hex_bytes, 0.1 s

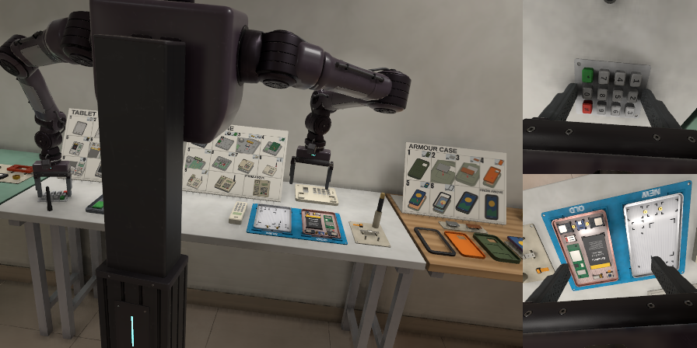R 206 447 1172, 0 100 0, -98 0 18, 110. L -706 604 1246, 0 100 0, -97 0 -24, 86. Base. Camera 1400, 3 34 94, 100 -9 0

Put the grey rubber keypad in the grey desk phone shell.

80080080080080080000080080080080080080042E800800800
